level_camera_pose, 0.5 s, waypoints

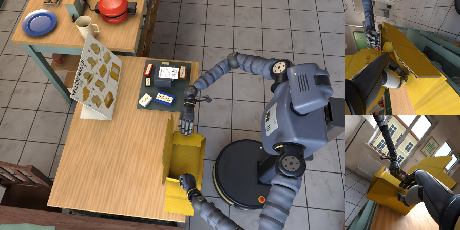R 52 1362 540, -11 73 -67, -11 -68 -72, 18, tips 16 34 122, 21 66 124, 4 68 125, -12 70 122, -27 66 110. L 5 1417 287, -63 76 17, -25 1 -97, 0, tips 17 -40 123, 17 -51 124, 7 -46 62, -10 -44 55, -22 -42 51. Base. Camera 2304, -2 90 43, 100 3 0
R513840385489573433489432428018t500500500i500500500m500500500r500500500l500500500 L501854322437576517475501403000t500500500i500500500m500500500r500500500l500500500 B500500500

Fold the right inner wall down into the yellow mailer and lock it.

R513843384492589454487454412017r500499500 L501855322t499487495i503515493
